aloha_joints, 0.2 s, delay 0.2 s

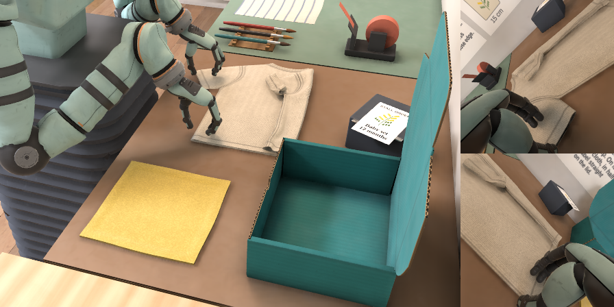R joints 13 19 -40 132 33 -120 86, 357 -98 23, 0 0 -100, 100 0 0, 29, tips 13 18 105, 18 60 105, 3 60 105. L joints 0 13 -46 139 19 -133 101, 294 111 25, 0 -1 -100, -95 -30 0, 35, tips 13 -16 105, 18 -63 105, 3 -63 105. Torso joints 246. Base. Camera 657 -894 642, -22 74 -63, 96 28 0
[0.008, 0.221, -0.799, 2.418, 0.325, -2.317, 1.767, 0.43, 0.013, -0.016, 0.105, 0.018, -0.063, 0.105, 0.003, -0.063, 0.105, 0.228, 0.338, -0.698, 2.299, 0.572, -2.102, 1.510, 0.37, 0.013, 0.018, 0.105, 0.018, 0.060, 0.105, 0.003, 0.060, 0.105, 0.246, 0.000, 0.000, 0.000]

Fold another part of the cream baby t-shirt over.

[0.014, 0.247, -0.816, 2.397, 0.321, -2.296, 1.800, 0.43, 0.013, -0.015, 0.104, 0.018, -0.063, 0.105, 0.004, -0.062, 0.105, 0.234, 0.366, -0.722, 2.284, 0.559, -2.064, 1.528, 0.37, 0.013, 0.017, 0.104, 0.018, 0.061, 0.105, 0.003, 0.060, 0.105, 0.246, 0.000, 0.000, 0.000]
